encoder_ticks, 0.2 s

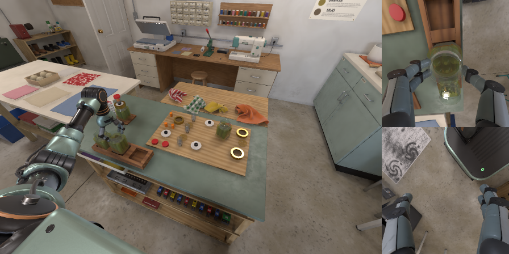R joints -40 8 86 6 -56 -50, 52 -300 639, -18 -4 -98, 61 78 -15, 126, tips 0 -75 146, 12 74 147, -12 74 147. L joints 28 51 68 44 -103 -27, 485 600 1018, 0 0 -100, -98 17 0, 56, tips 0 38 145, 12 -35 147, -12 -34 146. Torso joints 822. Base. Camera 129 33 1588, 67 26 -69, 37 -93 0
1587,2142,3029,2113,1411,1476,126,0,-75,146,12,74,147,-12,74,147,2362,2624,2823,2553,881,1739,56,0,38,145,12,-35,147,-12,-34,146,822,0,0,2048

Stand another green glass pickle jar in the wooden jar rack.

1588,2143,3028,2114,1412,1475,126,0,-75,146,12,74,147,-12,74,147,2363,2621,2823,2551,881,1740,40,0,7,136,12,-9,140,-12,-10,140,822,0,0,2048
